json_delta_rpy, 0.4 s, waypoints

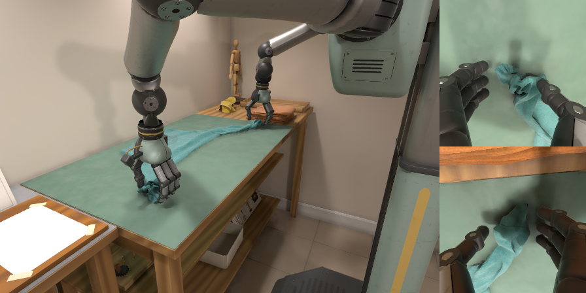R 489 -373 856, 8 0 -100, -100 0 -8, 69, tips 0 -45 145, 23 43 147, 0 43 146, -23 43 147. L 489 368 854, 9 -1 -100, 100 0 9, 70, tips 0 45 145, 23 -43 147, 0 -43 146, -23 -43 146. Base. Camera 34 819 1207, 46 -81 -36, -87 -49 -1

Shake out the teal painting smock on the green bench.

{"right": {"position": {"x": 0.6, "y": -4.5, "z": 32.1}, "thumb": {"thumb_x": 0.0, "thumb_y": 0.1, "thumb_z": -0.4}, "index": {"index_x": 0.0, "index_y": 0.1, "index_z": -0.1}, "middle": {"middle_x": 0.0, "middle_y": 0.7, "middle_z": 0.5}, "ring": {"ring_x": 0.0, "ring_y": 0.1, "ring_z": -0.1}}, "left": {"position": {"x": 0.5, "y": 4.2, "z": 31.7}, "rotation": {"roll": -0.7, "pitch": -0.5, "yaw": 0.1}, "thumb": {"thumb_x": 0.0, "thumb_y": 0.8, "thumb_z": 0.1}, "index": {"index_x": 0.0, "index_y": -0.4, "index_z": 0.0}, "middle": {"middle_x": 0.0, "middle_y": 0.0, "middle_z": -0.4}, "ring": {"ring_x": 0.0, "ring_y": -0.7, "ring_z": 0.0}}, "base": {"forward": -0.5, "left": -0.7, "turn_left": 0.0}}
